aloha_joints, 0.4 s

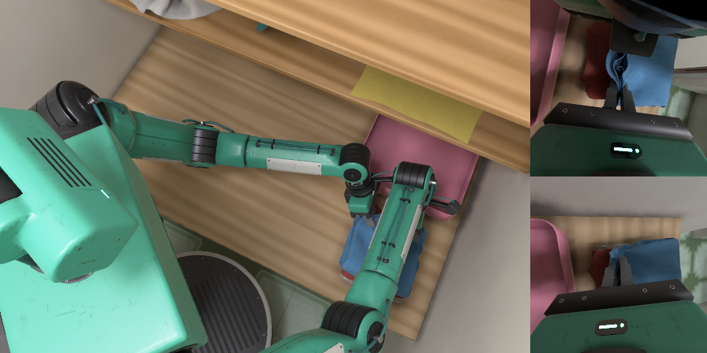R joints 49 1 -58 51 19 -99 -97, 680 -104 88, 4 -44 -90, -68 -66 30, 8. L joints 27 7 -38 80 43 -75 -8, 599 -24 89, 11 -51 -86, -69 -66 30, 8. Torso joints 823. Base. Camera 235 -224 1265, 13 34 -93, 91 -42 -2
[0.478, 0.130, -0.660, 1.400, 0.751, -1.302, -0.141, 0.07, 0.862, 0.018, -1.006, 0.889, 0.334, -1.733, -1.701, 0.07, 0.823, 0.000, 0.000, 0.000]

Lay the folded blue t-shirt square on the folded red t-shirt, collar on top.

[0.487, 0.126, -0.643, 1.324, 0.798, -1.277, -0.197, 0.04, 0.895, -0.056, -1.015, 0.715, 0.330, -1.667, -1.728, 0.04, 0.823, 0.000, 0.000, 0.000]
